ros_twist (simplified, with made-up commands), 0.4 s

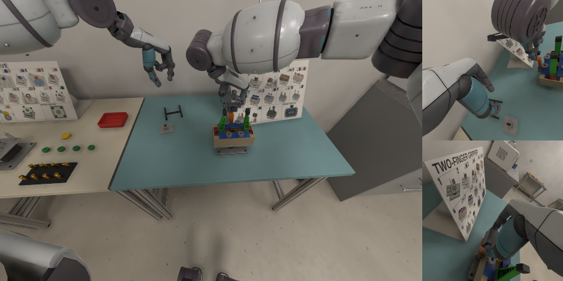R 721 14 186, 2 -3 -100, 24 -97 3, 25, tips 21 26 153, 22 87 155, 9 56 78. L 678 286 298, 0 0 -100, -90 44 0, 19, tips 21 -31 153, 22 -86 155, 8 -54 92. Base. Head 11 51. Camera 202 14 562, 62 12 -77, 18 -98 0

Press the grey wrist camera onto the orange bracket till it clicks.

right_twist: {linear: {x: -0.002, y: 0.002, z: -0.014}, angular: {x: 0.02, y: 0.00, z: 0.00}}
right_gripper: {position: 0.010}
right_thumb: {thumb_x: 0.000, thumb_y: 0.000, thumb_z: 0.000}
right_index: {index_x: 0.000, index_y: 0.000, index_z: 0.000}
right_middle: {middle_x: 0.000, middle_y: 0.000, middle_z: 0.000}
left_twist: {linear: {x: 0.000, y: 0.000, z: 0.000}, angular: {x: 0.00, y: 0.00, z: 0.00}}
left_gripper: {position: 0.018}
left_thumb: {thumb_x: 0.000, thumb_y: 0.000, thumb_z: 0.000}
left_index: {index_x: 0.000, index_y: 0.000, index_z: 0.000}
left_middle: {middle_x: 0.000, middle_y: 0.000, middle_z: 0.000}
cmd_vel: {linear: {x: 0.000, y: 0.000}, angular: {z: 0.000}}
head: {pan: 0.00, tilt: 0.00}
